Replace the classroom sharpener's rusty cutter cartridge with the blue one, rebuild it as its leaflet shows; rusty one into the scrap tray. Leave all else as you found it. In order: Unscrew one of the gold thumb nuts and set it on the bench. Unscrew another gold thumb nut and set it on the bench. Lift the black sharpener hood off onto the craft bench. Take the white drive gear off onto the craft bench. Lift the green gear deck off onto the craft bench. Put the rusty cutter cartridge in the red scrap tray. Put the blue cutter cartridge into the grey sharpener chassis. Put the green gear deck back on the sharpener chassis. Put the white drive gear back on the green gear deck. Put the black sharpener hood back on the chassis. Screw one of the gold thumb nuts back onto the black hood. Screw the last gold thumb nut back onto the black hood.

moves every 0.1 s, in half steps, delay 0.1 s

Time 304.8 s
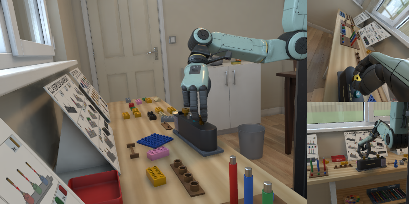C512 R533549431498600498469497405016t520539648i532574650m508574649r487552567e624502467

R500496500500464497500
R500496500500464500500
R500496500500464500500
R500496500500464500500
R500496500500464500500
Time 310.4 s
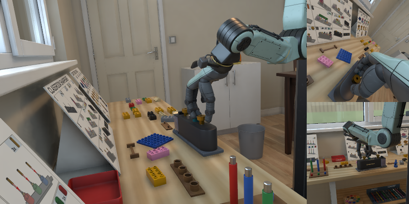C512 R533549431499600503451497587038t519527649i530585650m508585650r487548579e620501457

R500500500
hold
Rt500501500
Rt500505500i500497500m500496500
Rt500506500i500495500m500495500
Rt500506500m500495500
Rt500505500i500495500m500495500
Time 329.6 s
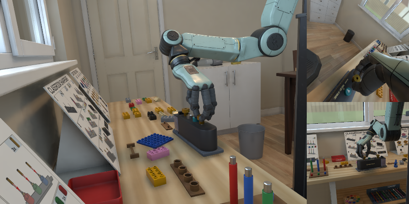C512 R533548431500600497546498411021t519536648i531577650m507576650r486551567e600497465

Rt500491500i499509499m501510499r500498506
Rt500492501m501510500r501499506
Ri500504500m501504500r501499507
Rt501499501r500499506
Rm500498500r500499505
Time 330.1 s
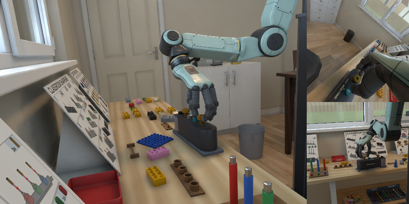C512 R533548431500600497546498411039t519527648i531585649m508586650r487550574e600497465

hold
hold
R501494499r500500501
R503490497500502500500
R501492496500516500500
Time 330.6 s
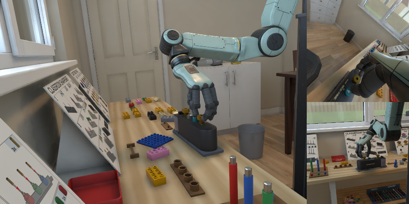C512 R534548431500600497546498411038t520528649i531585650m508585650r487549579e600497464

R500496497500532500500
R500500500500552500500
R501500501500566500500
R501500501500572500500
R500500500499574501500
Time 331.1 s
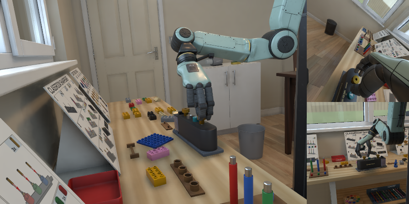C512 R534547431500600498504498400038t520528649i531585650m508585650r487549580e610500466

R500500500499574501500
R503500500501574501500
R503500500501572501500
R500500500500568503500
R500500500500562503500
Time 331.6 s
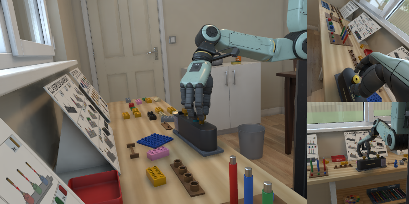C512 R533547430499600499439498421038t520528649i531585650m508584650r487549580e630503467

R500500500500560503500
R500500500501558501500
R500500500501554501500
R500500500501554501500
R500500500500554500500
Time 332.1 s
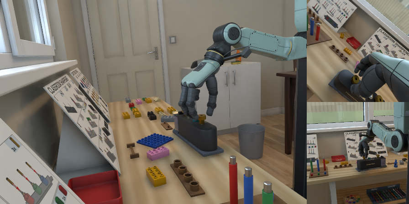C512 R533547431498600500406498465038t520528649i531585650m508584650r487549580e641503470

R499500499500554500500
R500502500501554501500
R501500499501556501500
R500500497500560500500
R499500499500564500500
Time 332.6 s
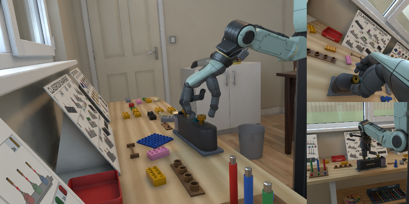C512 R533547431497600501402497518038t520528649i531585650m508584650r487549580e639503471

R500500500501568499500
R500500500501572499500
R499500499501574499500
R499500499500566497500
R500500500500550497500
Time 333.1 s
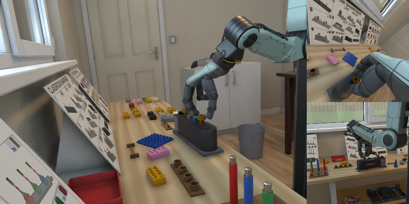C512 R533547431498600502434497575038t520528649i531585650m508584650r487549580e627502462

R501502499500534497500
R503506497
R501508496
R500506497
R499504499
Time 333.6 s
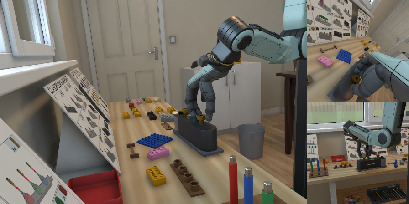C512 R533548431499600502450498587038t520528649i531585650m508584650r487549580e620501457

hold
hold
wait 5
Rt500504500i500497500m500498500
Rt500506500i500495500m500496500
Rt500506500m500496500
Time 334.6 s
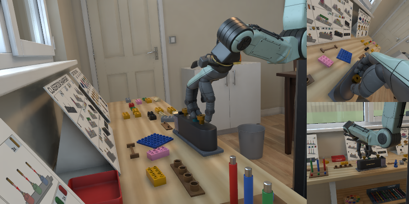C512 R533548431499600502450498587034t520530649i531583650m508583650r487549580e620501457

Rt500505500i500495500m500496500
Rt500505500i500495500m500496500
Rt500505500i500495500m500496500
Rt500505500i500495500m500496500
Rt500500499i499500500m500495500
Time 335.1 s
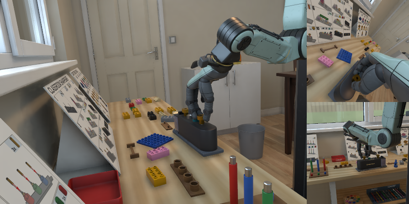C512 R533548431499600502450498587020t520537649i532576650m508577650r487549580e620501457

Rt501513496i498494498m500495498r500500499
Rt502527490i498487495m500490495r500500496
Rt503531488i498485495m499488494
Rt502526491i498487496m499490496r500500496
Rm500490496r500500497
R499498501500498500500r500500497
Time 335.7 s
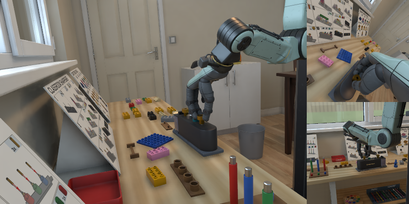C512 R533549430499600502450498587017t520539648i531575650m507575649r487549575e620501457

R499498501500490500500t503526491r500501497
R500498500500480500500
R500498500500470500500t503530488i498485495m499488494r500501497
R500496500500464500500t503526491i498487496m499490496r500501497
R500496500500464500500r500501497
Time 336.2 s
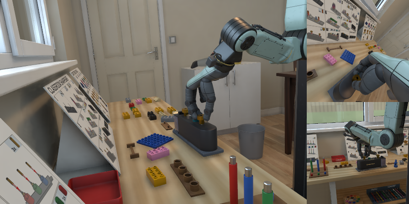C512 R533549430500600503435498576017t520539648i531575650m508575649r487550570e623502459

R501498501499464501500t503529489i497486495m500488495r500501498
R500498503499464501500t503530488i497484495m500487494
R499498501500464500500t504534486i497482494m500485493
R499496501500464500500t504536485i497482493
R501496501499464501500
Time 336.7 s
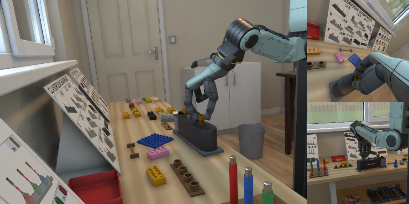C512 R533548430499600502413498550016t519539648i531575650m508575649r487551568e631503466

R501496501499464501500
R500496500499462501500
R499496501499462501500
R499496501499464501500
R499496501501464501500
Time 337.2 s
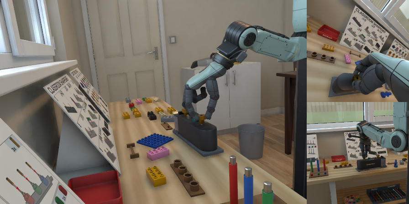C512 R533548430498600501401498516016t519539649i531575650m508575649r487551568e638503470

R500496500501464501500
R500496500499464501500
R499496501499464501500
R499496501500464500500
R499496501500464500500
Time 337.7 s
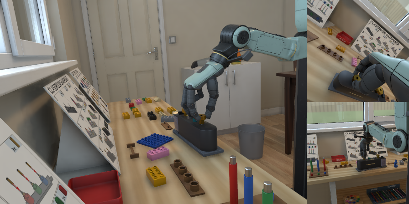C512 R533548430497600501402498481016t519539649i531575650m508575649r487551568e642502471

R499496501500464500500
R499496501500464500500
R499496501500464500500
R500496500499462499500
R500496500499462499500
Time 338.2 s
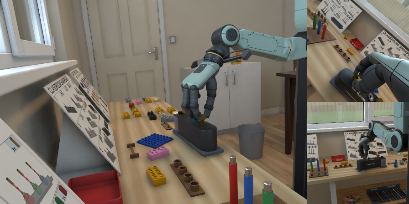C512 R533548431497600500414498449016t519540649i531575650m508575649r487551568e641503469

R500496500500464500500
R500496500500464500500
R500496500499464499500
R500496500499464499500
R499496499500462500500
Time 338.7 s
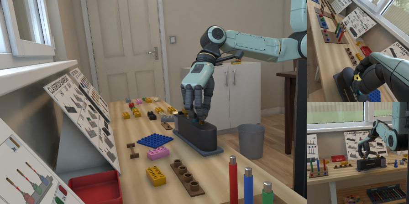C512 R534548431498600499437497422016t519540649i531575650m508575649r487551568e635503468

R500496500500462500500
R500496500499464499500
R499496499500464497500
R499496499501464499500
R500496500500464500500
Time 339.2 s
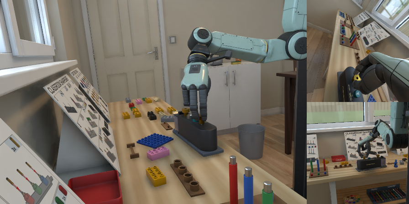C512 R533548431498600498468498405016t520540649i531575650m508575649r487551568e625502467

R501496499500464500500
R501496499501462499500
R501496499500462497500
R500496500499464499500
R500496500500464500500
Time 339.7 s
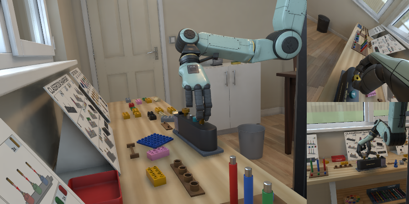C512 R533548431499600497503497400016t519540649i531575650m508575649r487551568e614501467

R500496497501464499500
R501494499501464499500
R501494499499464499500
R501496499499466499500
R501496499500474500500
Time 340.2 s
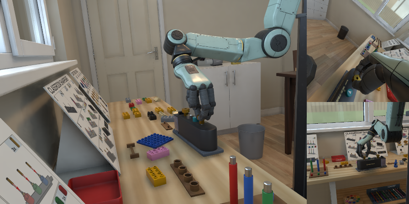C512 R533548431500600497537497407016t519540649i531575650m508575649r487551568e604498465

R501494499501484499500
hold
R501496499500498500500
hold
hold
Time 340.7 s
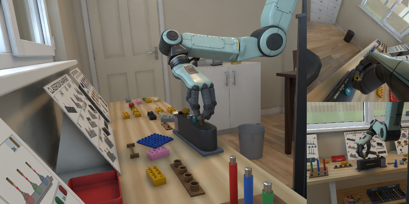C512 R533548431500600497547497412016t519540649i531575650m508575649r487551568e600497464

Rt502520493i498490497m500491496
R501498499t500502500i500499500m500499500
Rt500499500i500501500m500501500
R503498500
Rt500501499i500501499m500501499
Rt500501500i500501500m500501500
Rt500497499i500504500m500505500
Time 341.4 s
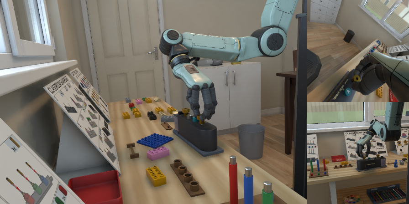C512 R533548431500600497547497412022t519536649i531577649m508577649r487551568e600497464

R500498500t500491499i500508500m500509500r500498505
R501492499t500490499i500508500m500509500r500497508
R500490497500506500500t500494500i500504500m500504500r500497508
R500494497500520500500m500500501r500500506
R500498500500536500500r500500504
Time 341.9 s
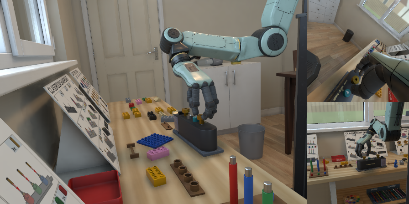C512 R533547431500600497543497410040t519527648i531585650m508586649r487548576e600497464

R501500501500554500500t500501500
R501500499500568500500
R501500499500574500500
R500500500500574500500
R501500501500572503500
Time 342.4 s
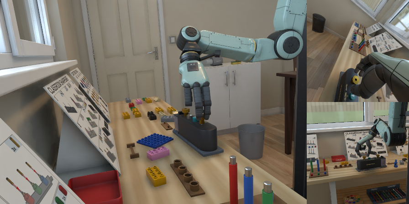C512 R533546430500600498486498401039t519527648i531585650m508585650r487548579e615501466

R501500501500572503500r500500501
R500500500501570501500
R500500500501568501500
R500500500500564503500
R501500499500558503500
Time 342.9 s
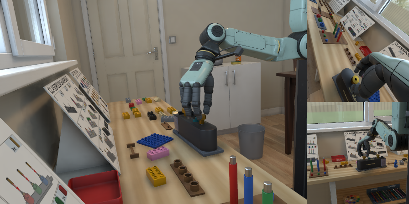C512 R533546430499600499428498431039t519527648i531585650m508585650r487548580e634503468

R501500499501556501500
R500502500501556501500
R500500500501554501500
R500500500500554500500
R500500500500554500500
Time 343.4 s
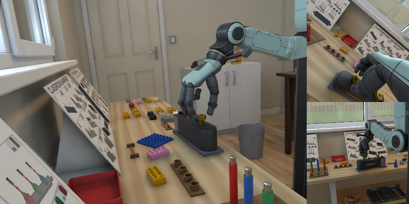C512 R533546430498600500403498477039t519527648i531585650m508585650r487548580e641503470

R499500499501554501500
R499500499501556501500
R500500500500560500500
R500500500500564500500
R499502499501570499500
